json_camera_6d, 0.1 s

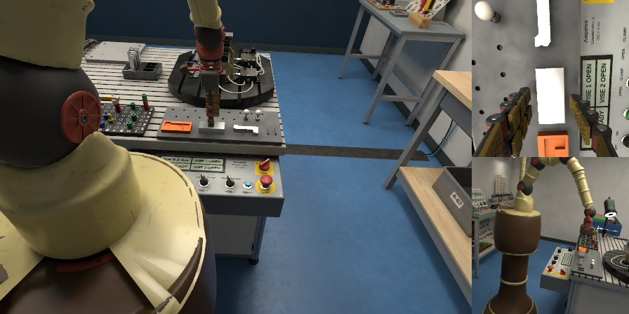R -83 -140 933, -4 74 67, -2 67 -74, 53. Base. Camera 1505, 4 -74 -67
{"arm": {"position": [-0.083, -0.140, 0.933], "rotation": [0.999, 0.045, 0.008, -0.024, 0.674, -0.739], "gripper": 0.053}, "base": [0.000, 0.000, 0.000]}

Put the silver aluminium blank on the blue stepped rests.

{"arm": {"position": [-0.083, -0.133, 0.937], "rotation": [0.999, 0.051, 0.014, -0.024, 0.670, -0.742], "gripper": 0.053}, "base": [0.000, 0.000, 0.000]}
